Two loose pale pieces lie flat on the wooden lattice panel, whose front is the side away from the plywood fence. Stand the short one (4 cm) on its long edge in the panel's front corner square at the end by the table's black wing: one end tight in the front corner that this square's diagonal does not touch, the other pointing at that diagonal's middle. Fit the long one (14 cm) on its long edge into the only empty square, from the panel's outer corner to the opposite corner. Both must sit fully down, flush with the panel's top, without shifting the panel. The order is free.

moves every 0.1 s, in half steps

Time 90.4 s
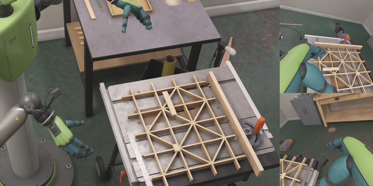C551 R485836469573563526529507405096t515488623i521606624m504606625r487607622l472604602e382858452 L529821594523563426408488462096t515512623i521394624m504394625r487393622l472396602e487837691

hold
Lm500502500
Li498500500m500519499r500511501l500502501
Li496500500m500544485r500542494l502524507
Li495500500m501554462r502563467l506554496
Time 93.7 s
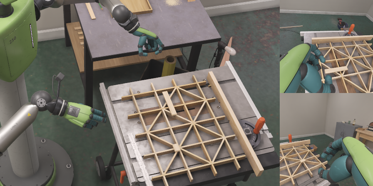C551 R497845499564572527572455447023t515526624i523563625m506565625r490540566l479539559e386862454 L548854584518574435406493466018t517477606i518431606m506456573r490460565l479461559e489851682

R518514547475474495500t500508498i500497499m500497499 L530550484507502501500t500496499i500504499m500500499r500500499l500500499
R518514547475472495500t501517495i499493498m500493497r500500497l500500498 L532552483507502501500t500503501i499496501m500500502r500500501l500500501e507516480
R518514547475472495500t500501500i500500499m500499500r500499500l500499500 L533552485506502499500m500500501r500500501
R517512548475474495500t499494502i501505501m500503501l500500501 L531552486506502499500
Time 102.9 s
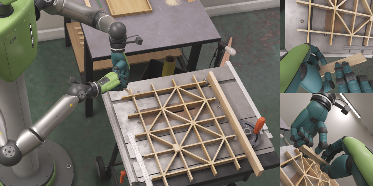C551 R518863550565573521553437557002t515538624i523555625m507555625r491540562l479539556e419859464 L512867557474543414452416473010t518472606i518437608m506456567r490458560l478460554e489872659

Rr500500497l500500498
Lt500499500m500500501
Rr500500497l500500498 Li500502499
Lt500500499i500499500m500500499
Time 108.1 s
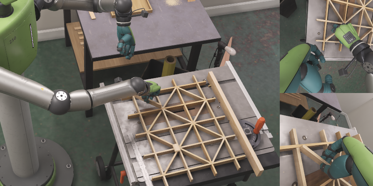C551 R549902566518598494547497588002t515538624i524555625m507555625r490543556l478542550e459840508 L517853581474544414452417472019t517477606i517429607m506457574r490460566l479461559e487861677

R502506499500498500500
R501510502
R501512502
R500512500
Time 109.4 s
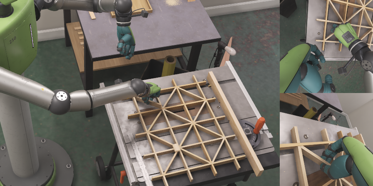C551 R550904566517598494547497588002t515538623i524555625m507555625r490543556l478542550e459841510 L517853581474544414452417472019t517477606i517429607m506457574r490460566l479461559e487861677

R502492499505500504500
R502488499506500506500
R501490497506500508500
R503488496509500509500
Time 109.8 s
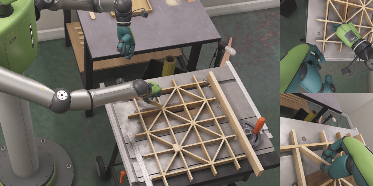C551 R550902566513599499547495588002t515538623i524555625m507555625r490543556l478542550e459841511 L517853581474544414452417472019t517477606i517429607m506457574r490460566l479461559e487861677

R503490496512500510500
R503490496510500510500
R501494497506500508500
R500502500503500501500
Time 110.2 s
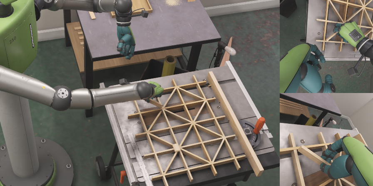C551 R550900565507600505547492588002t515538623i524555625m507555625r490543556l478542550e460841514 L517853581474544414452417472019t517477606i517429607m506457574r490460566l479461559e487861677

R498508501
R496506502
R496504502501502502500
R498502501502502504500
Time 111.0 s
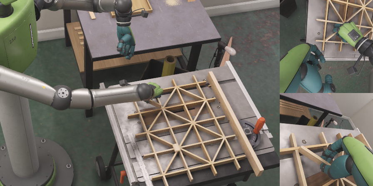C551 R549902566505600507546492588002t515538623i524555625m507555625r490543556l478542550e460842516 L517853581474544414452417472019t517477606i517429607m506457574r490460566l479461559e487861677

R502502504
R501502502501498502500
hold
R502502499500500500500
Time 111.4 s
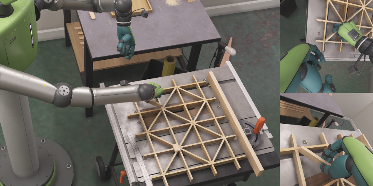C551 R550902566504600507545492589002t515538623i524555625m507555625r490543556l478542550e460842519 L517853581474544414452417472019t517477606i517429607m506457574r490460566l479461559e487861677

R501506497500502500500
R501508497
R502510499
R500512500
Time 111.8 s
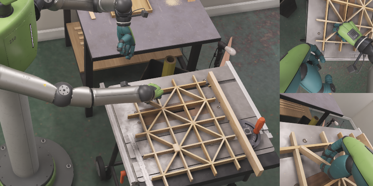C551 R550904566504600508546492589002t515538623i524555625m507555625r490543556l478542550e460843520 L517853581474544414452417472019t517477606i517429607m506457574r490460566l479461559e487861677

R500512500
R500512500
R499510503
R500508500
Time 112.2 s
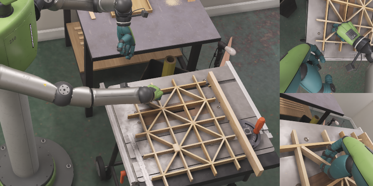C551 R550906566504600508546492589002t515538623i524555625m507555625r490543556l478542550e460844521 L517853581474544414452417472019t517477606i517429607m506457574r490460566l479461559e487861677

R500506500
R500506500
hold
hold
Rt501511496i499495498m499494497
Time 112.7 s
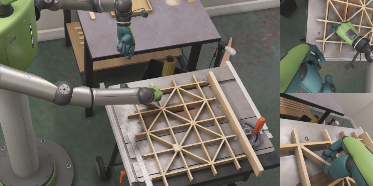C551 R550907566504600508546492589002t515538623i524555625m507555625r490543556l478542550e460844522 L517853581474544414452417472019t517477606i517429607m506457574r490460566l479461559e487861677

Rt500504499i500498499m499498499
Rt500499500i500501500m500501500
Rt500499500i500501500
Rt500498500i500502500m501502500
Rt500498500i500503500m500502500
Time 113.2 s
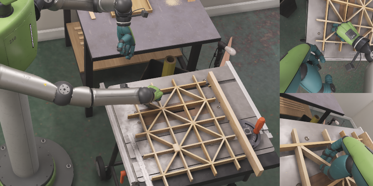C551 R550907566504600507546492589007t515535624i524558625m507557625r490543556l478542550e460844522 L517853581474544414452417472019t517477606i517429607m506457574r490460566l479461559e487861677

Rt500496500i500504500m500504500
Rt500497500i500504500m500505500r500498502l500499502
Rm500504500r500499504l500499503
Rt500499500i499502500r500497505l501498506
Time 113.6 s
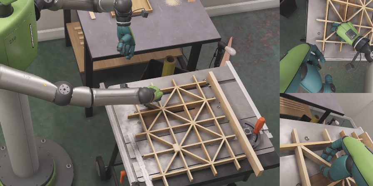C551 R550907566504600507546492589015t515532624i524562625m507562625r490542559l478541553e460844522 L517853581474544414452417472019t517477606i517429607m506457574r490460566l479461559e487861677

R500498500m499501500r500499506l500500504
R500488500l500500502
R497474499r500501503l500500502
R491456496r500500502
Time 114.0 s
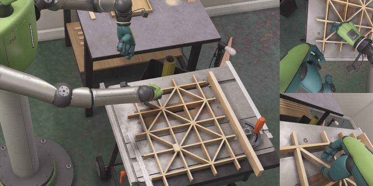C551 R549903566504600507546492589016t515532624i523563625m506563625r490541564l478540557e460843520 L517853581474543414452417472019t517477606i517429607m506457574r490460566l479461559e487861677

R483446493r500500502e495476432
R480448493l500500501
R480456493
R486474496500500500500
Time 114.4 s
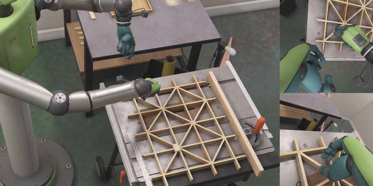C551 R545893564504600507546492589016t515532624i523563625m506563625r490541565l478540558e459838506 L517853581474543414452417473019t517477606i517429607m506457574r490460566l479461559e487861677

Rl501500501
hold
Rl500499501
Rt500499500
Rt500495502i500506502m500497498
Rt499482503i498520503m499486486l501500500
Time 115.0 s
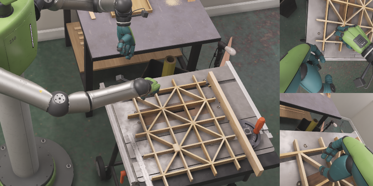C551 R545892564504600507546492589018t515530624i523564626m506562624r490541566l478539560e458838505 L517853581474544414452417472019t517477606i517429607m506457574r490460566l479461559e487861677

Rt500468501i496532501m499482469
Rt500465498i493533497m500486459
Rt500474496i494522495m501496468
Rt500487497
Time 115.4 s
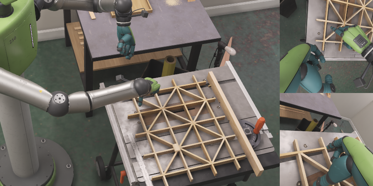C551 R545892564504600507546492589065t515492624i517602625m506543580r490541566l479539560e458838505 L517853581474544414452417472019t517477606i517429607m506457574r490460566l479461559e487861677

Rm500501494
Rm500500498
Rt500502501i499498501 L503502496
R499492494503504494500t500508501i499492500 L514510484503502494500
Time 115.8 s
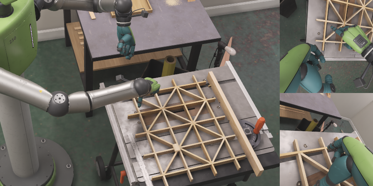C551 R545892564504600507546492589069t515488623i515601625m506544575r490541566l479539560e458838505 L517853581474544414452417472019t517477606i517429607m506457574r490460566l479461559e487862677

R499482485509508486500t500512501i499489500 L529520464507504487500
R498478462514512479500t500513501i500490500 L540530447509504484500
R498478445515514476500i500489500 L548534441509504484500
R498480424514514475500i500489500 L550534437510506481500
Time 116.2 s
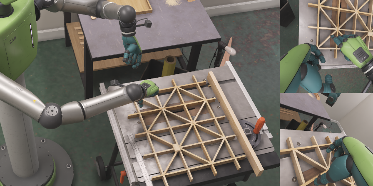C551 R545888557519597514551478583046t515504626i515587626m506544575r490541566l479539560e452840490 L526859571476551418443424470019t517477606i517429607m506457574r490460566l479461559e492863667

R499482410514512475500t500503498i500490499e444522421 L554536432510506481500
R499486405514510479500t500508499i500489500e444526433 L554534432510504481500
R500486402514510479500t500510500i500488500e444532446 L554534432510504481500
R499490401512510480500t500511500i500488500 L554534432510504481500
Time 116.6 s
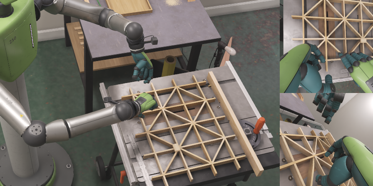C551 R546884537538590521552461576032t515511624i515572626m506544574r490541566l479539560e440846475 L538867556480561423431435467019t517477606i517429607m506457574r490460566l479461559e498864653

R500492402511510483500t500511500i500494500 L555534430510504481500
R503492403511510483500t500510500i500495500 L556536431510504481500
R503492403511510483500t500510500 L554536432510506481500
R501494404511510483500t500505500i500498500e463530486 L554534432509506479500
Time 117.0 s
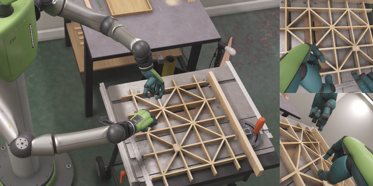C551 R547881515551582525551447568015t515524625i515564626m506544574r490541566l479539560e429855470 L550875541485569429421448466019t517477606i517429607m506457574r490460566l479461559e502863638

R500494402510510481500t500504499i501493498m500500499l500500499 L554536432509504479500
R502492402510510481500t500502500i500499500m501500500l499500500 L554538432509504479500
R501492404509510484500t500501500i500499500m500500501l500500501 L554538432511506478500e506482431
R502492415509508484500t501507499i501495499m500500499r500500499l500500499 L553540433513506477500e502480428
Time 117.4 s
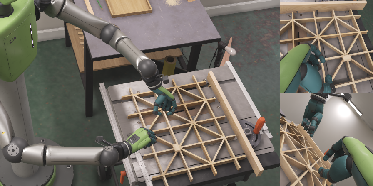C551 R547879493564572526548436559010t515527624i515562625m507543574r490541566l478539560e423861469 L562883525493576435413463467019t517477606i517429607m506457574r490460566l479461559e504860622

R502492427508508485500t500502500i500501500m499500500r500500501l501500500 L550542437512506476500e497484427
R502494440507508487500t500503500i500499500r500499500 L548546441511506474500e491486428
R500494453506506490500t499500501i499504501m500500501r500500501 L541548446513506473500
R499498473503504494500 L532544458514506475500
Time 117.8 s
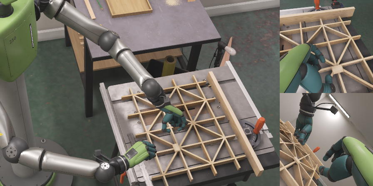C551 R547877479572564527544428553006t515531624i516560625m506544574r490540566l479539559e423863470 L573893512504582443406484470019t517477606i517429607m506457574r490460566l479461559e502856606

L522540473511506478500
L511532487507504480500
L503526494508502485500
L500514496504502491500
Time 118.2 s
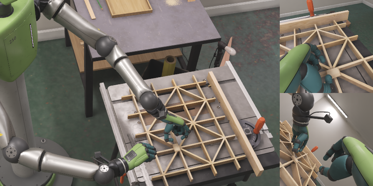C551 R548877478573563526544427553007t515531625i515562625m506544575r490540566l479539560e423863470 L576900508514585449404499473019t517477606i517429607m506457574r490460566l479461559e500857600

hold
L501502502
hold
L500502500
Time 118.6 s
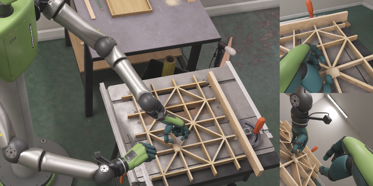C551 R547877478573563526544427553007t515531625i515562625m506544575r490540566l479539560e423863470 L576901508515585449404501473019t517477606i517429607m506457574r490460566l479461559e499857600

L499510498501500502500
L497518495
L496520493499500503500
L496520493
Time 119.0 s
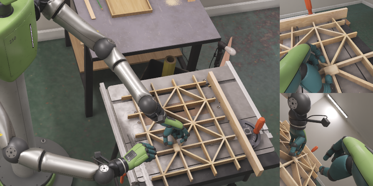C551 R547877478573563526544427553007t515531625i515562625m506544575r490540566l479539560e423863470 L575904507514585449404499473019t517477606i517429607m506457574r490460566l479461559e498857598

L498520496
L500516500
L500510500
hold
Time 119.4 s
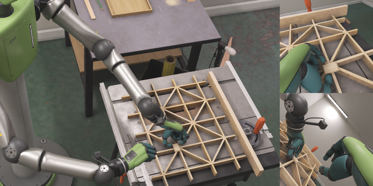C551 R547877478573563526544427553007t515531625i515562625m506544575r490540566l479539560e423863470 L575907507514585449404499473019t517477606i517429607m506457574r490460566l479461559e497858597

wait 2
Lt500495500i500504500
hold
Li500504500
Lt500498500i500504501
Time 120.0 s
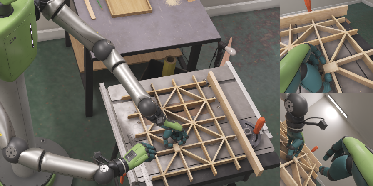C551 R547877478573563526544427553007t515531625i515562625m506544575r490540566l479539560e423863470 L575907507514585449404499473013t517473606i517433607m506457574r490460566l479461559e497858596

Li500504500
Lt501498500i501505500
Lt500499500i500501500
Lt500499499i500502499m500500499
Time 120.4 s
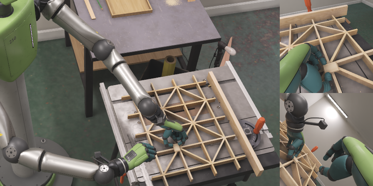C551 R547877478573563526544427553007t515531625i515562625m506544575r490540566l479539560e423863470 L575907507514585449404499473010t517472607i518436608m506457574r490460566l479461559e497858596

Lt500497498i501504498m500500497r500500497l500500497
L500500500i501504498l501500497
L500494500t500496498i501505498m500500497r500500497
L498484501t500496499m500500497r500500497l501499498
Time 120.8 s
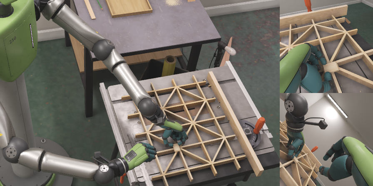C551 R547877478573563526544427553007t515531625i515562625m506544575r490540566l479539560e423863470 L575907507514585449404499473009t518471606i518436608m506457571r490460563l479461556e497858597

L496478502496500502500m500500497l500500498
L495476503495496507500m500500497r500500497l500500498
L493476504491490514500t500496498m500500497r500500497l500500498
L488474504485486519500
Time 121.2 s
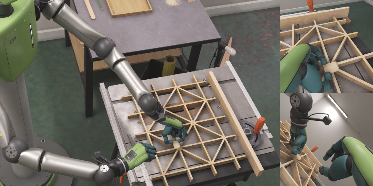C551 R547877478573563526544427553007t515531625i515562625m506544575r490540566l479539560e423863470 L574902507511584446405493470009t517471607i518436608m506456567r491460559l479460554e499858599

L481474508483484523500m500500497r500499498l500499498e509498520
L478474510483484523500
L476474511483484523500
L472476511484484525500m500499498r499499499l500499499
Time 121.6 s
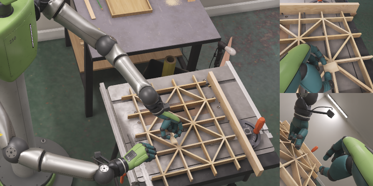C551 R547877478573563526544427553007t515531625i515562625m506544575r490540566l479539560e423863470 L569896509504577436412472461009t517471607i518436608m506456564r491459558l479459552e500859604

R507498512 L470476512484484525500
R521498534 L467478511481484524500
R532496555 L469480510481484524500m500499500r500499499
R540494567e531496524 L470480512484484525500
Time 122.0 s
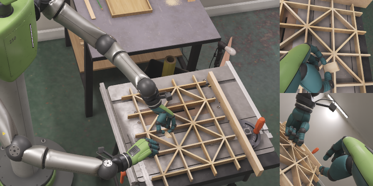C551 R552877485573563526544427553007t515531625i515562625m506544575r490540566l479539560e426864473 L562890511500568427425451455010t517471607i518436608m506455562r490458557l478459551e499862608

R542494570e535494527 L471480509485486522500
R537496569e531498529 L473480510485486519500
R526500561e522502524 L480484509487488518500
R514504552e509508518 L484486504490492515500
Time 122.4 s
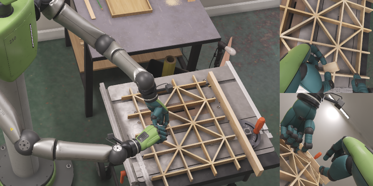C551 R559876500573563526544427553007t515531625i515562625m506544575r490540566l479539560e432863479 L556885513498559419439436454010t517471607i518436608m506455563r490458556l478459551e498865611

R505508534e503508510 L490492503494494510500
R500506516 L496496502
R499500503
hold
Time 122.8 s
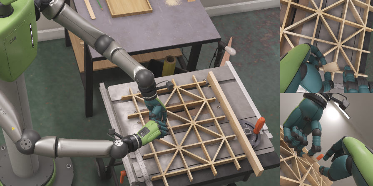C551 R560877504573563526544427552007t515531625i515562625m506544575r490540566l479539560e433864480 L555884513498557418443432454010t517471607i518436608m506455563r490458556l478459551e498866611

hold
hold
R497508511500500496500
R494516519501502493500
R493516522
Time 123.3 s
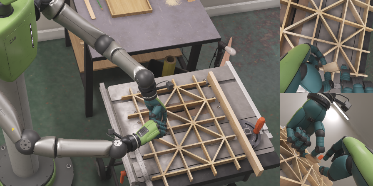C551 R559879506575561526543426552007t515531625i515562625m506544575r490540566l479539560e431867481 L555884513498557418443432454010t517471607i518436608m506455563r490458556l478459551e498866611

R494512519
R495508512
hold
hold
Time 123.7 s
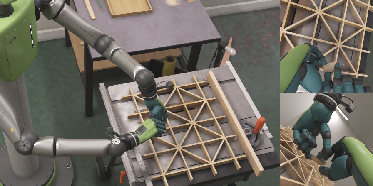C551 R558880509575561526542426552007t515531625i515562625m506544575r490540566l479539560e430869482 L555884513498557418443432454010t517471607i518436608m506455563r490458556l478459551e498866611

hold
Rt500507500i500495500
R503500501
Rt500507500i501494500
Rt500506500i501494500
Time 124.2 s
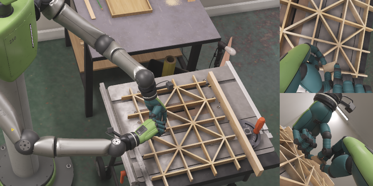C551 R559880509575561526542426552000t515537625i516557626m506544575r490540566l479539560e431869482 L555884513498557418443432454010t518471607i518436608m506455563r490458556l478459551e498866611

Rt500502499i500497500
Rt501506498i501495498m500500499r500500499
Rt501510496i501491496m500500497r500500497l500500498
Rt501513495i502489495l500500497
